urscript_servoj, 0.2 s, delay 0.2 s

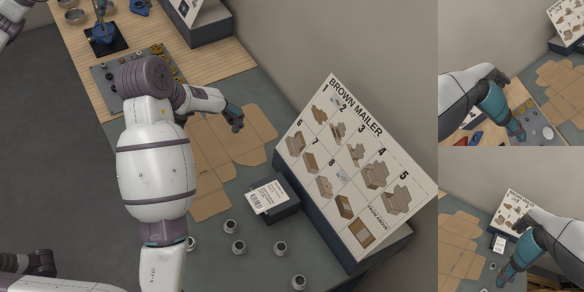R joints 112 29 -50 108 58 -113 59, 716 -59 416, 0 1 -100, 100 0 0, 119, tips 21 -14 152, 30 130 154, 6 130 155. L joints 85 69 -14 111 73 -103 25, 634 478 407, 0 0 -100, -100 0 0, 119, tips 21 14 152, 30 -130 154, 6 -130 154. Torso joints 426. Base. Camera 554 -655 1201, 18 56 -81, 95 -32 0
servoj([1.9626, 0.5063, -0.8655, 1.8915, 1.0082, -1.9806, 1.0346]) # right
rq_move(0) # right
set_thumb([0.021, -0.014, 0.152]) # right
set_index([0.030, 0.130, 0.154]) # right
set_middle([0.006, 0.130, 0.155]) # right
servoj([1.4791, 1.1974, -0.2527, 1.9348, 1.2769, -1.7921, 0.4434]) # left
rq_move(0) # left
set_thumb([0.021, 0.014, 0.152]) # left
set_index([0.030, -0.130, 0.154]) # left
set_middle([0.006, -0.130, 0.154]) # left
set_torso([0.426])
set_base([0.000, 0.000, 0.0000])

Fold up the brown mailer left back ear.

servoj([1.9597, 0.5129, -0.8623, 1.8928, 1.0092, -1.9766, 1.0307]) # right
servoj([1.4906, 1.1891, -0.2607, 1.9369, 1.2714, -1.8004, 0.4480]) # left
set_base([-0.027, 0.048, 0.1093])
